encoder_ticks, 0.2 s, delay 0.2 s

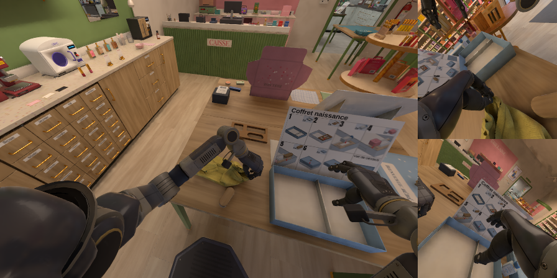R joints 81 21 -41 141 41 -97 -5, 379 -308 213, 34 0 -94, 94 -2 34, 86, tips 15 -3 124, 21 98 125, 4 97 125, -12 98 122, -28 98 106. L joints 1 40 -39 76 60 -84 -55, 441 -85 49, -2 -8 -100, 14 99 -8, 0, tips 14 -40 125, 22 -51 126, 6 -52 126, -13 -47 122, -28 -49 109. Torso joints 580. Base. Head 14 48. Camera 110 18 620, 65 17 -74, 25 -97 0
2965,2285,1581,3654,2517,942,1992,86,15,-3,124,21,98,125,4,97,125,-12,98,122,-28,98,106,2057,2505,1603,2911,2734,1088,1418,0,14,-40,125,22,-51,126,6,-52,126,-13,-47,122,-28,-49,109,580,0,0,2048,2211,2589

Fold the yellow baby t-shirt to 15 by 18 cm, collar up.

2965,2284,1581,3654,2518,942,1992,86,16,-4,124,21,97,125,4,97,125,-12,98,122,-28,98,106,2030,2504,1580,2880,2692,1113,1427,0,20,-79,104,19,-29,115,5,-40,120,-13,-48,122,-28,-49,109,580,0,0,2048,2211,2589
